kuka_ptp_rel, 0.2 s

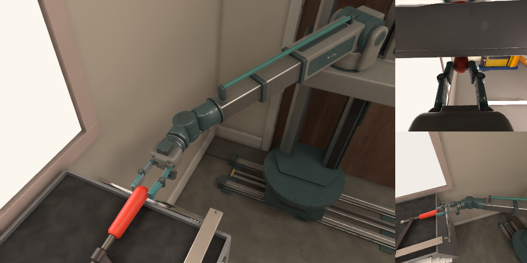R joints 32 82 135 131 99 -31 -102, 890 -380 29, 100 -1 -3, 1 100 -1, 33. Torso joints 605. Camera 1261 -77 669, -66 -29 -70, -41 91 0

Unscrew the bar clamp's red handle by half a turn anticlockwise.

PTP_REL {A1 -0.03, A2 0.01, A3 -0.2, A4 -0.3, A5 0.02, A6 0.02, A7 0.14}
GRIP(50.4)
